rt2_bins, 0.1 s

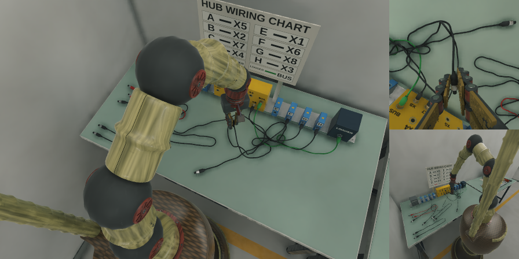R 549 -45 1003, 0 0 -100, -62 79 0, 14. Base. Camera 76 -202 1923, 37 27 -89, 44 -89 -9

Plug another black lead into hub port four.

0 144 126 133 128 128 97 240 128 128 128
